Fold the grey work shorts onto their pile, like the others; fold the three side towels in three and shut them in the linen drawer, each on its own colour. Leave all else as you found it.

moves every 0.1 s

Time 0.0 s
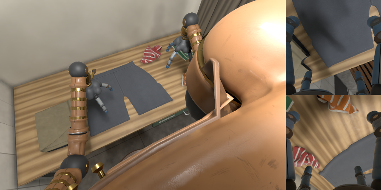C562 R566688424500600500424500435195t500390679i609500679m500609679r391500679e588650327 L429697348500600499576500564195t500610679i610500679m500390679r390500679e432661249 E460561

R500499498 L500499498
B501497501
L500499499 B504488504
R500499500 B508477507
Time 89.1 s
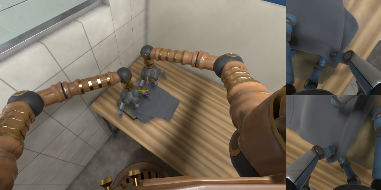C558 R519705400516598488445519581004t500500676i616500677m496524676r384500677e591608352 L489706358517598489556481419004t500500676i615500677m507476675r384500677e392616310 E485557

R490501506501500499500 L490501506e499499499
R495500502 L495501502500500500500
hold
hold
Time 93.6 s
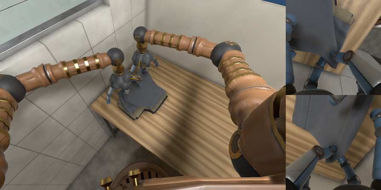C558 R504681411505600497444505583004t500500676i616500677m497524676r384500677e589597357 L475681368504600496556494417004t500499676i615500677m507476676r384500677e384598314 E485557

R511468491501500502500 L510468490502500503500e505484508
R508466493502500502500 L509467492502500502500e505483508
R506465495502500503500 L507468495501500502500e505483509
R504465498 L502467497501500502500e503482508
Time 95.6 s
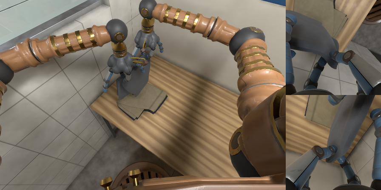C558 R508648409500600500444500583004t500501676i616500677m497525676r384500677e599583357 L478647366500600499556500417004t500499676i615500677m507476676r384500677e385580320 E485557

hold
hold
hold
hold
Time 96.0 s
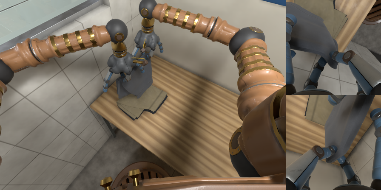C558 R508648409500600500444500583004t500501676i616500677m497525676r384500677e599583357 L478647366500600499556500417004t500499676i615500677m507476676r384500677e385580320 E485557

hold
hold
hold
hold
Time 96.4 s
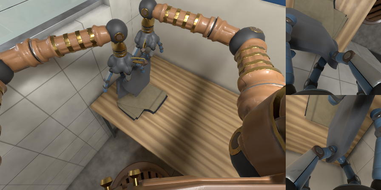C558 R508648409500600500444500583004t500501676i616500677m497525676r384500677e599583357 L478647366500600499556500417004t500499676i615500677m507476676r384500677e385580320 E485557

hold
hold
hold
hold
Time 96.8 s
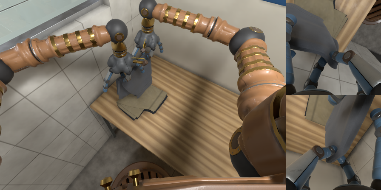C558 R508648409500600500444500583004t500501676i616500677m497525676r384500677e599583357 L478647366500600499556500417004t500499676i615500677m507476676r384500677e385580320 E485557

hold
hold
R504501496 L502503497501500501500
R508505493501500501500 L507508494
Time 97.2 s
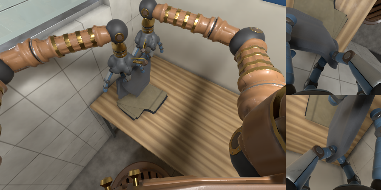C558 R508648409500600500444500583004t500501676i616500677m497525676r384500677e600584357 L478648366499600500556500417004t500499676i615500677m507476676r384500677e385580320 E485557

R512510490 L512512490501500502500
R515513488502500502500 L515515486502500502500
R516515487502500502500 L517518485503501502500e512507505
R515516485501500502500 L517519486502501502500
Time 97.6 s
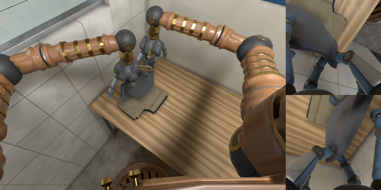C558 R514654404497600502444496583004t500501676i616500677m497525676r384500677e608589351 L485655361496600502556504417004t500499676i615500677m507476676r384500677e390583322 E485557

R515516486502499502500e518512487 L515520487502500502500
R515517486502499502500e518511486 L513520487502500502500
R515517487501500502500 L513519486502500502500
R515517487 L513518487
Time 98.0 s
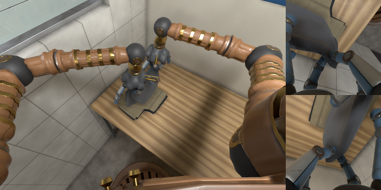C558 R521662399494600505444493582004t500501676i616500677m497525676r384500677e617595344 L491664356492600505556508417004t500499676i615500677m507476676r384500677e396587324 E485557

R513517487501500501500 L513518488501500501500
R512517488502500502500 L513519489501500501500e514509504
R513518488 L514520489502500501500
R514520488501500501500e512511485 L514519489502500502500
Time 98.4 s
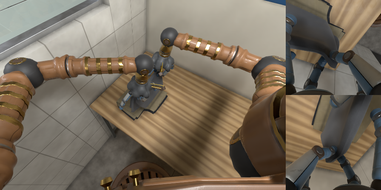C558 R527670394492599506444490582004t500501676i616500677m497525676r384500677e624600337 L497672352490599506556511417004t500499676i615500677m507476676r384500677e402591326 E485557

R514520490501500502500e512510484 L514520489
R514520490501500502500 L514521489501500501500
R513519489 L513520489502500501500
R513518488501501501500 L513517489502501501500
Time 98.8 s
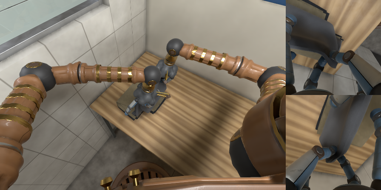C558 R533680390489599508444488582004t500501676i616500677m497525676r384500677e629606329 L503682348488599508555514418004t500499676i615500677m507476676r384500677e410597327 E485557

R514518488501501502500 L513517489502500501500
R515519488501500502500 L514518488501500501500e519509501
R515519488501500501500 L515519488501500501500e520509501
R515518488501500501500 L516519488502500501500e520511500
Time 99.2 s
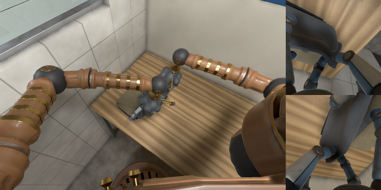C557 R540690385487599509445485582004t500501676i616500677m497525676r384500677e635611319 L510691343486599510555516418004t500499676i615500677m507476676r384500677e418602327 E485557

R516517487501500501500 L515518488501500501500e520512500
R516516486 L515517487e519511499
R516516487 L515516486501500500500
R517516488501500501500 L515515486502500501500
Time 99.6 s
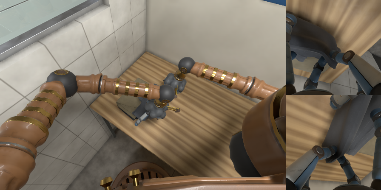C557 R547697380486598510445484582004t500501676i616500677m497525676r384500677e640614310 L517699338484598511555518418004t500499676i615500677m507476676r384500677e426607327 E485557

R517515486 L516516486
R516514485 L516515487
R515514486500500501500e509501482 L516514487
R514513486 L516514487501501500500
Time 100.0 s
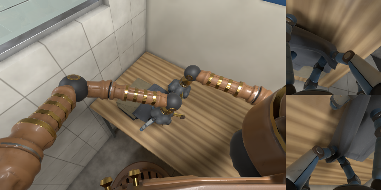C557 R555705374484598511445482582004t500501676i616500677m497525676r384500677e644616300 L525707333483598511554519418004t500499676i615500677m507476676r384500677e435612325 E485557

R512510488501500500500 L513511489e519505498
R509507492 L510508491501500500500
R505504495 L505503495
hold
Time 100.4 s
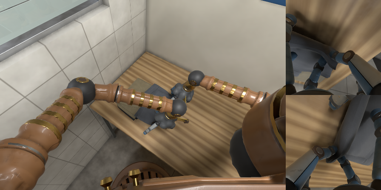C557 R559709371484598512445481582004t500501676i616500677m497525676r384500677e646617295 L529711330482598513554520418004t500499676i615500677m507476676r384500677e441614325 E485557

hold
hold
hold
R498493501 L498493500500500499500
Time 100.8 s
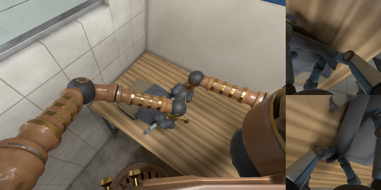C557 R559709371484598511445481582004t500501676i616500677m496525676r384500677e647617295 L529711330483598513554520418004t500499676i615500677m507476676r384500677e441614324 E485557

R496486503499500499500 L495485501499500498500
R494477503498500497500 L493476502498500497500
R492471504498500496500 L492470501497500497500e484487506
R491470505497500496500 L491467502497500497500e483485506
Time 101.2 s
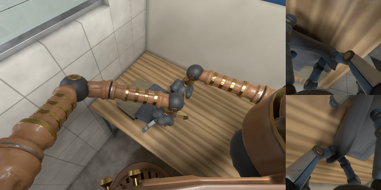C557 R557700373487599509445485582004t500501676i616500677m497525676r384500677e646613301 L527701331487599510555516418004t500499676i615500677m507476676r384500677e434610326 E485557

R494470504497500497500 L493466502497500496500e483487505
R496470502498500497500 L495467501497499497500e486488504
R498469500498500497500 L497467500497499497500e490488504
R500468498498500497500 L500467498498500497500e493488504
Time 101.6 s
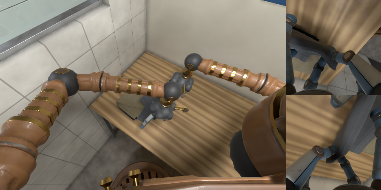C557 R556686374492600505444491583004t500501676i616500677m497525676r384500677e645606309 L525686332492600505556509418004t500499676i615500677m507476676r384500677e427604328 E485557

R501467497498500497500 L501468498498500498500e496489504
R501466497498500497500 L501468498498500498500e496489503
R502466498497500497500 L500468498498500497500e495488503
R502467498497500497500 L501468497498500497500e496488503
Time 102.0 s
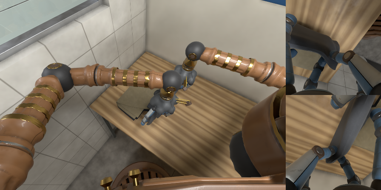C557 R556672373496600502444496583004t500501676i616500677m497525676r384500677e646597314 L526672331497600503556504417004t500499676i615500677m507476676r384500677e424599329 E485557

R503468498498500497500 L502469496498500498500e499489503
R505468497499500498500 L504469495498500498500e503489504
R506469496499500498500 L507468494e506487505
R508469494 L510468493e511486506
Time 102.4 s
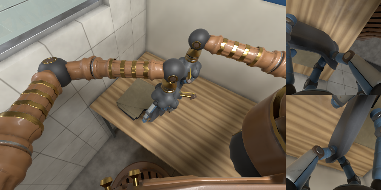C558 R559658372500600500444500583004t500501676i616500677m497525676r384500677e647588316 L528658330500600500556500417004t500499676i615500677m507476676r384500677e424594331 E485557

R510469492 L511471492e514486506
R511475492 L510478492
R508483495 L507484493
R503492498 L503492495
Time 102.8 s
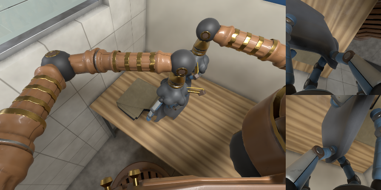C557 R563647370500600500444500583004t500501676i616500677m497525676r384500677e650583313 L533648327500600500556501417004t500499676i615500677m507476676r384500677e429589333 E485557

R500497499
hold
hold
hold
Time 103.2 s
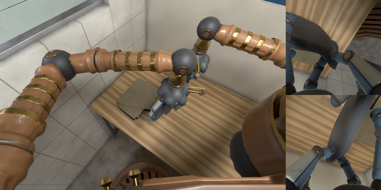C558 R563647369500600500444500583004t500501676i616500677m497525676r384500677e650582313 L533647327500600500556500417004t500499676i615500677m507476676r384500677e430589333 E485557

hold
hold
hold
R498504499 L498503499499500499500
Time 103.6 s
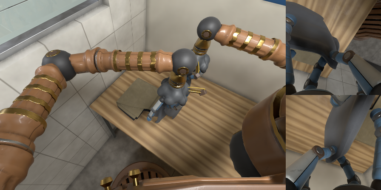C557 R563647369500600500444500583004t500501676i616500677m497525676r384500677e650582313 L533647327500600500556500417004t500499676i615500677m507476676r384500677e430589333 E485557

R497511500499500499500e497503504 L497509499
R496517501e494505507 L495516500499500498500
R494521502499500498500 L493520502499501498500
R490523504499500498500 L491521504499501498500
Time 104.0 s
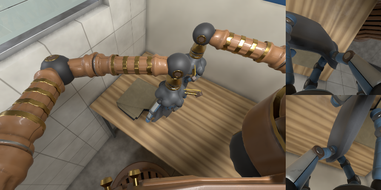C557 R562654370502600498444503583004t500501676i616500677m497525676r384500677e648585316 L531654328502600498556498417004t500499676i615500677m507476676r384500677e426594332 E485557

R488521506499500498500 L490520506499500498500e486511494
R487519507499500498500 L487519507499500498500e484510494
R486517508500501498500 L485518508499500498500e483510493
R484516508500500498500 L484518508499500498500e483511493
